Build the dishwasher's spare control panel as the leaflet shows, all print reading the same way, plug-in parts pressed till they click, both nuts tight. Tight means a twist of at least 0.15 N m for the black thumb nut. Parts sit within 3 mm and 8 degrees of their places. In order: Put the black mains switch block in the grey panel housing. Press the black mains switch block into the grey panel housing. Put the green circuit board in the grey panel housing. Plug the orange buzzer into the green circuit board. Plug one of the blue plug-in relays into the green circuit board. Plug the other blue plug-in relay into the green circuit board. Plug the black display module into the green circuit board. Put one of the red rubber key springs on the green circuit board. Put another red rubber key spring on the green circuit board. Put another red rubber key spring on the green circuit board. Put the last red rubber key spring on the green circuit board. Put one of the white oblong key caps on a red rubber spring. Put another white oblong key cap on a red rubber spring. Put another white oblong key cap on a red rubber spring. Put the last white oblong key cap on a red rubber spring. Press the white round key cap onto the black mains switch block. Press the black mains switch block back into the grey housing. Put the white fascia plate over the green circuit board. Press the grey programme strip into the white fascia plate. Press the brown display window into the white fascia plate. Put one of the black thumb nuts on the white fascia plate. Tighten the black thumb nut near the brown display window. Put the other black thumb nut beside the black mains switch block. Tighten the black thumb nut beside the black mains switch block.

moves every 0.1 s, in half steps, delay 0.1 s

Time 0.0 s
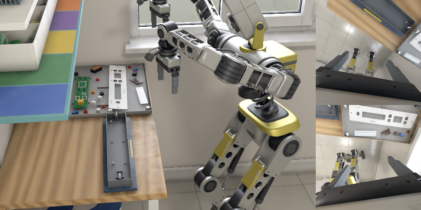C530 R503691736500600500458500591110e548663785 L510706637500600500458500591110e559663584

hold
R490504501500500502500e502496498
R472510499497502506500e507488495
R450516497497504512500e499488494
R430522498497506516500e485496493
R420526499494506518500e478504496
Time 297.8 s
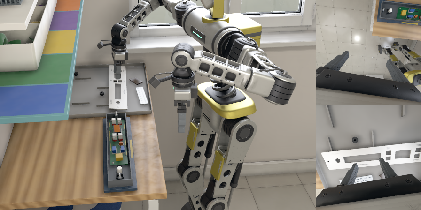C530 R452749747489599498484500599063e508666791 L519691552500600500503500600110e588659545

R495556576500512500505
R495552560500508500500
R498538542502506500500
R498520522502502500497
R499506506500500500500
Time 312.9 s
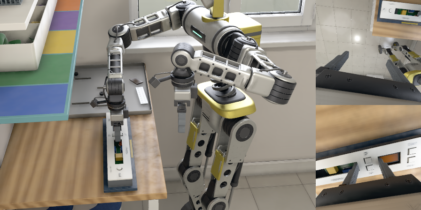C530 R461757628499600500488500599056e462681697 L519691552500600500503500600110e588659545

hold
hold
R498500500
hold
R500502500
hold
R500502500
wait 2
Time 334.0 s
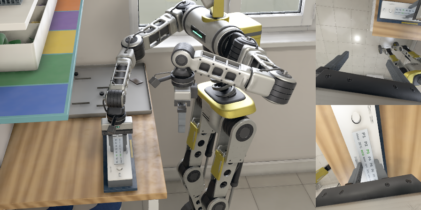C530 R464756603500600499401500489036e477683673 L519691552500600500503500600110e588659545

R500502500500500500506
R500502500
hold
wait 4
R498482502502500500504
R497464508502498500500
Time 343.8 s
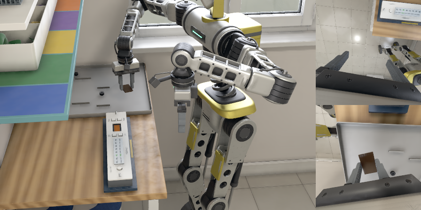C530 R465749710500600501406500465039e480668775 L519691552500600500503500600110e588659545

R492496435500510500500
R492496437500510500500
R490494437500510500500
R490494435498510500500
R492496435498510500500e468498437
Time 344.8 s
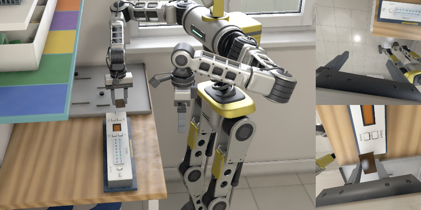C530 R460748674500600500402500481039e460671742 L519691552500600500503500600110e588658545

R496502435500506502500
R496502433498506502500
R498504436498506500500e494504435
R498508436500504500500
R500512436
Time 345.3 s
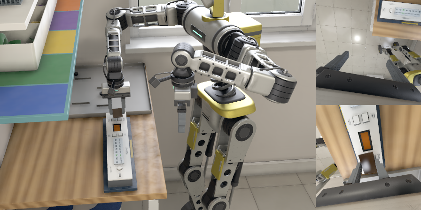C530 R459749654500600500401500488039e457673721 L519691552500600500503500600110e588659545

R503516440
R506522460
R502524478
R501516492
hold
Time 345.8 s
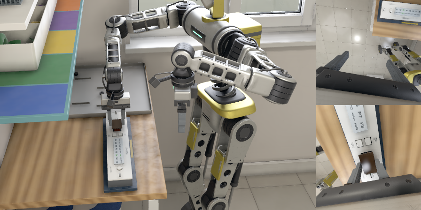C530 R459754643500600500401500488039e458677712 L519691552500600500503500600110e588658545

R500500500
hold
hold
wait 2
R500502502500502500500
hold
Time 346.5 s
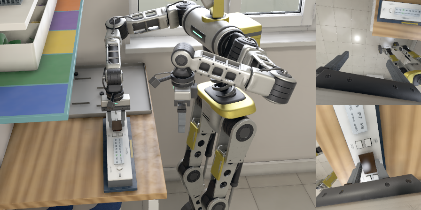C530 R460754643500600500401500488039e458678712 L519691552500600500503500600110e588658545

R500504500
hold
R500502500
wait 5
R500502500
R500504500
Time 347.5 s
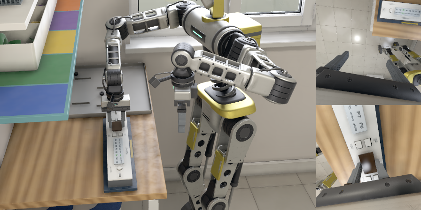C530 R460755643500600500401500489039e458678712 L519691552500600500503500600110e588658545

R500506500
R500506500
R500506500
hold
hold
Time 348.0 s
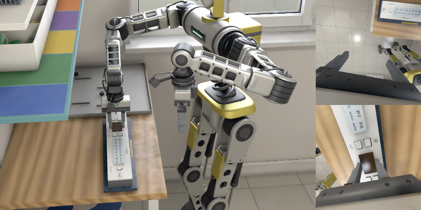C530 R460756643500600500401500489039e458679711 L520691552500600500503500600110e588658545

hold
hold
hold
R500508500
R502510500
R502514500
R500516500
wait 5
R502512500
R502508500
R502502498
R502500498
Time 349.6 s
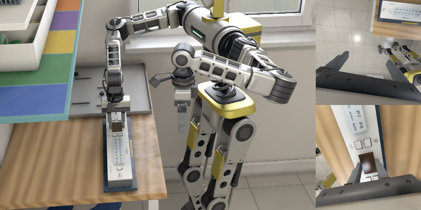C530 R460756643500600500401500489039e458679711 L519691552500600500503500600110e588659545

R500498498
hold
R500498500
hold
R500498500500500500509
hold
R500500500500500500509
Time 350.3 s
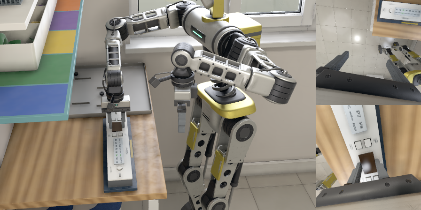C530 R460756643500600500401500489040e458679711 L519691552500600500503500600110e588658545

R500500500500500500509
R500500500500500500509
hold
R500500500500500500509
R502498500
R502496500
R502494502
R502494502
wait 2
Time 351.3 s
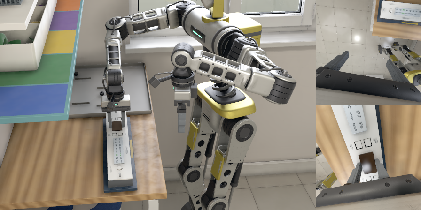C530 R460755643499600500401499489040e458678712 L519691552500600500503500600110e588658545

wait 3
R502502500
R502504498
R500504498
R500504498
hold
hold
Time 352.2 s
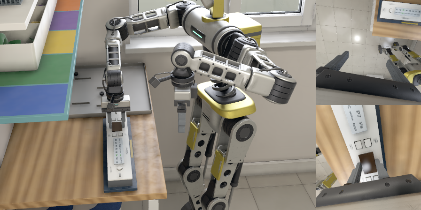C530 R460756643500600500401500489040e458679711 L519691552500600500503500600110e588658545

hold
R500500500500500500514
R500498500500500500506
hold
hold
hold
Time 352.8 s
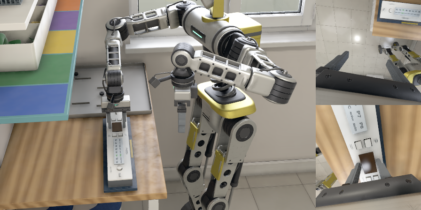C530 R460756643500600500401500489046e458679711 L519691552500600500503500600110e588658545

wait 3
R500482502500494500503
R498464504500488500496e495474510
R494460522500480500500e492470525
R493468537500474498500e492476539
R493482530500480498500
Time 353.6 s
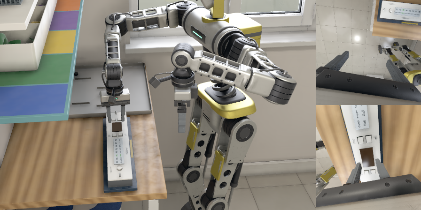C530 R459749646500600500403500477042e457674714 L520692552500600500503500600110e588659545

hold
hold
hold
R500500500
hold
hold
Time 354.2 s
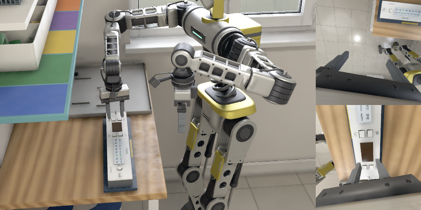C530 R458748648500600500404501471042e457673718 L519691552500600500503500600110e588659545

R492490521500486500503
R484480545500472500497
R481482558498466500500
R480490562500466500500
R482498567500466500500
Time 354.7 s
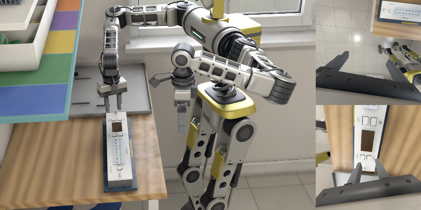C530 R455744660500600500413500450039e457670730 L519691552500600500503500600110e588659545

R482500567500466500500e510488563
R480502566500466500500e513488559
R476502566500466500497
R478508570502464500507
R479512576502466500500
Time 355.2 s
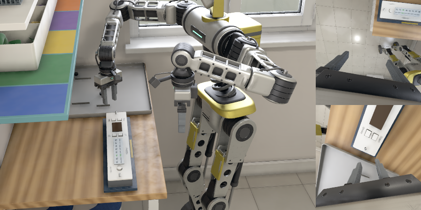C530 R450745676500600500432500427039e460669743 L519691552500600500503500600110e588658545

R478514582500466500500
R474514584500466500505
R474512584500466500500
R476512582500466500500
R474512582500464500500
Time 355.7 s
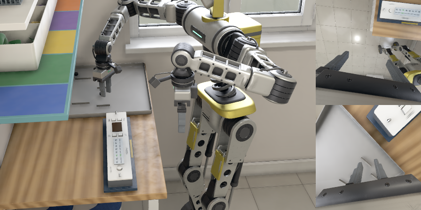C530 R443748699500600500458500409034e468669760 L519691552500600500503500600110e588658545

R470514582500464500497
R473514580500466500507
R477514576502466500500
R479522574500468500500
R484534571500474500500e520498522
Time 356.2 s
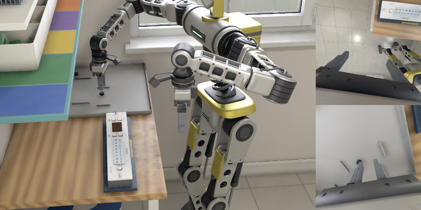C530 R437752720501600500490500401031e477669772 L519691552500600500503500600110e588658545

R488542547500484502500
R492540517
R498524504
R500508500
hold
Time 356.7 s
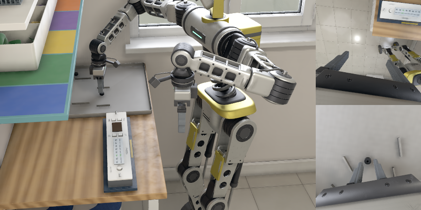C530 R434761729500600500500500400031e479670774 L519691552500600500503500600110e588659545

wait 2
R500504500
R502508500500500500503
R502514502
R502516502502500500496
R504516502
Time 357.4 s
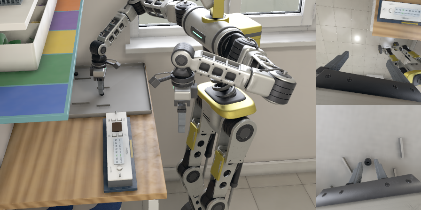C530 R435763729500600500499500400031e478671773 L519691552500600500503500600110e588659545

R504516502
R502514502
R502510500
hold
hold
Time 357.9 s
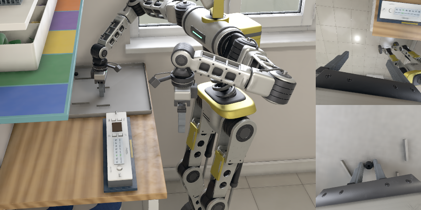C530 R435766729500600501499501400029e478672772 L519691552500600500503500600110e588659545

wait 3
R498500500
R496502498
R496502498
hold
hold
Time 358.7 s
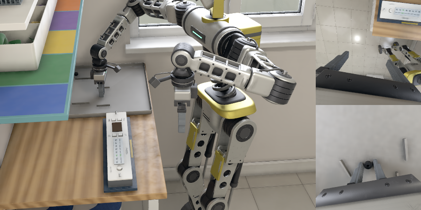C530 R435767729500600501499501400029e477672772 L519691552500600500503500600110e588659545

R500500500500500500471
hold
hold
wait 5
R500482500500496500500
R502466496500492500500
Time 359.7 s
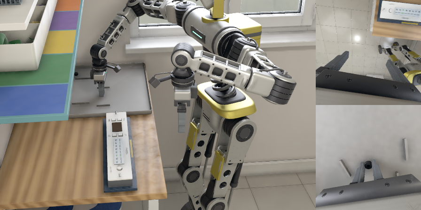C530 R435766729500600501500501400021e477672772 L519691552500600500503500600110e588659545

R505458486500484500500
R508458475500474498500
R509458467500468498500
R512460461498468500500
R516468457498468500500
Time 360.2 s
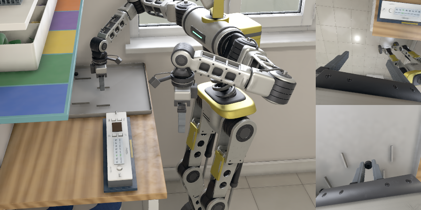C530 R437755723500600500521500402021e478670773 L519691552500600500503500600110e588659545

R518474453500466500500
R521482450500466500500e480488480
R521486448500468500500e478490476
R521486448500468500500
R523488450500466498500
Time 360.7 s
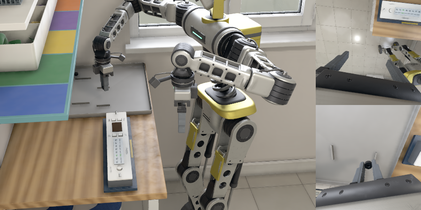C530 R442749708500600500553500415021e473667768 L519691552500600500503500600110e587659545

R521488448500466498500
R521488448500468500500
R523488446498468500500
R523488444498468500500
R522492440500466500500
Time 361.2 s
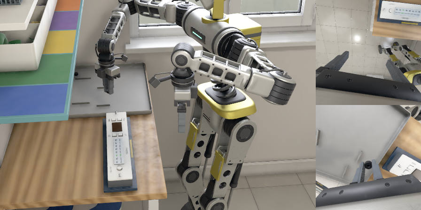C530 R448746695500600500575500433021e469667761 L519691552500600500503500600110e587659545

R520496436500466500500
R520498434500468500500
R520500432500468500500e474496437
R520502432498466500500
R520502436498468500500
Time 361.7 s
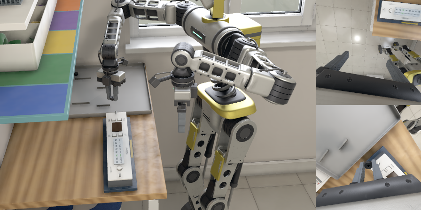C530 R453745677500600500592500460021e461667747 L519691552500600500503500600110e588659545

R516508451500474500500
R509510469500482500500
R503506484498490500500
hold
R502500500
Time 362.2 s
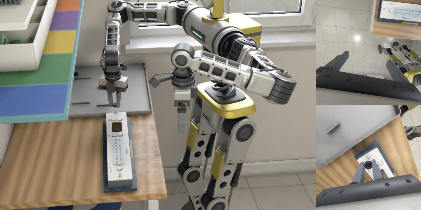C530 R456746668501600499597499478021e458668736 L519691552500600500503500600110e588659545

hold
hold
hold
R500504502502500500500
R500508502
R502512500502502502500
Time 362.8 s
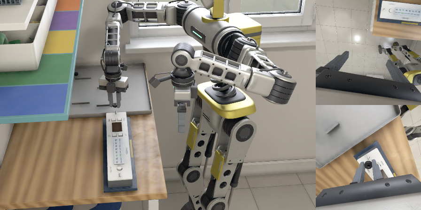C530 R456747668500600500597500478021e458668736 L519691552500600500503500600110e588659545

R502516500
R504518502
R502516502
R500514500
R500510500
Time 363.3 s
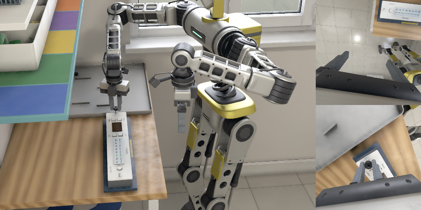C530 R457751668500600501597501477021e458671735 L519691552500600500503500600110e588659545

R500504500
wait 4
R498500500
hold
R498500500
hold
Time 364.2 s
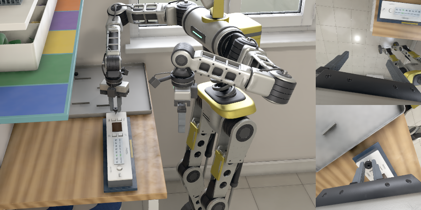C530 R457752668500600501597501477021e458671735 L519691552500600500503500600110e588659545

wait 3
R500502502
R500504502
R500506502
R500506500
R500506500
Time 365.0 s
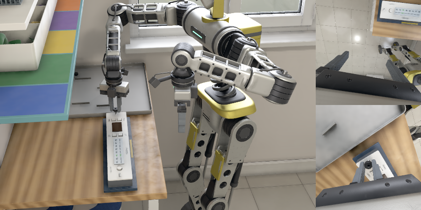C530 R457752668500600501597501477021e458671735 L520691552500600500503500600110e588659545

R500504500
hold
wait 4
R500502500
R500504498
R500506498
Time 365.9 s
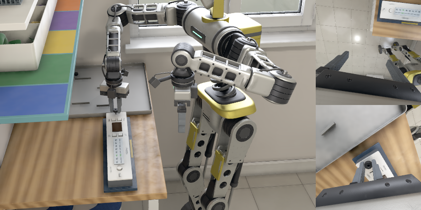C530 R457754668500600501597501477021e458672735 L519691552500600500503500600110e588659545

hold
R500504500
hold
R498502500
hold
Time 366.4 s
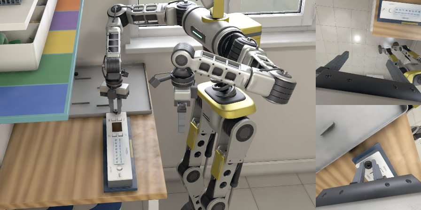C530 R457754669500600501597501477021e458672735 L519691552500600500503500600110e588659545

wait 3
R500502500
hold
R500504500
R500502500
hold
hold
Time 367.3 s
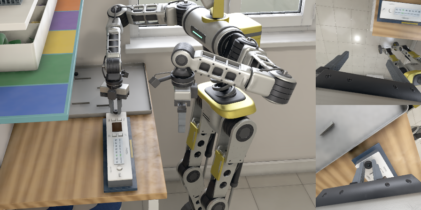C530 R457755669500600500597501477021e458673735 L519691552500600500503500600110e588659545

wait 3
R500502500500538500505
R500502500500578500500e500502498
R500502500500592500500
R500502500500592502500
R500502500500594502500
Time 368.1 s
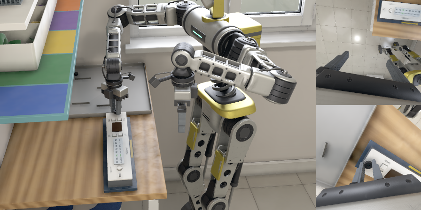C530 R457755669500600501571501430021e458673735 L519691552500600500503500600110e588658545

R500502500500594500500
R500502500500592500500e500506500
R500502500500592500500e500504500
R500502500500594500500
R500502502500594502500
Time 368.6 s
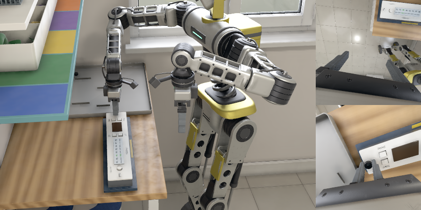C530 R457755668500600501492501400021e459675736 L519691552500600500503500600110e588659545

R500502502500592502500
R500502502500586500500
R500502502500554500500
R500502502500520500500
hold
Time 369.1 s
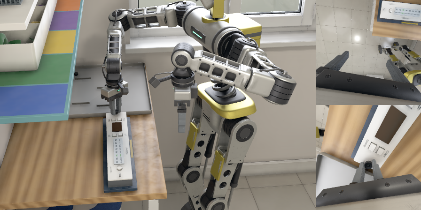C530 R457755668499600501431500427021e459678737 L519691552500600500503500600110e588659545

hold
R500504502500514500500
R500504500500534500500e500498498
R500504500500564500500e500502498
R498504500500588500500e502508500
